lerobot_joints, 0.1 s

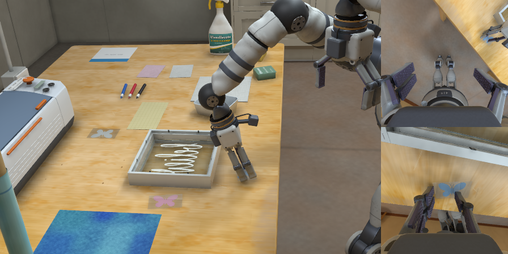R joints 150 -1 -19 91 29 -61 3, 406 -255 24, -26 23 -94, -58 -81 -4, 47. L joints 154 10 89 82 131 102 -105, 344 -1 308, 0 0 -100, 0 -100 0, 120. Torso joints 381. Camera 1111 598 773, -47 -74 -48, -82 57 -8
{"right_j1.pos": 149.6, "right_j2.pos": -1.4, "right_j3.pos": -18.8, "right_j4.pos": 90.9, "right_j5.pos": 29.0, "right_j6.pos": -61.1, "right_j7.pos": 2.8, "right_grip.pos": 39, "left_j1.pos": 154.4, "left_j2.pos": 10.4, "left_j3.pos": 88.9, "left_j4.pos": 81.8, "left_j5.pos": 131.0, "left_j6.pos": 101.5, "left_j7.pos": -104.7, "left_grip.pos": 100, "t1.pos": 381.4}

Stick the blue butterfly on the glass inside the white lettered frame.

{"right_j1.pos": 149.9, "right_j2.pos": -1.4, "right_j3.pos": -19.1, "right_j4.pos": 91.1, "right_j5.pos": 28.8, "right_j6.pos": -61.3, "right_j7.pos": 3.0, "right_grip.pos": 38, "left_j1.pos": 154.5, "left_j2.pos": 10.4, "left_j3.pos": 88.9, "left_j4.pos": 81.8, "left_j5.pos": 131.1, "left_j6.pos": 101.5, "left_j7.pos": -104.7, "left_grip.pos": 100, "t1.pos": 381.4}
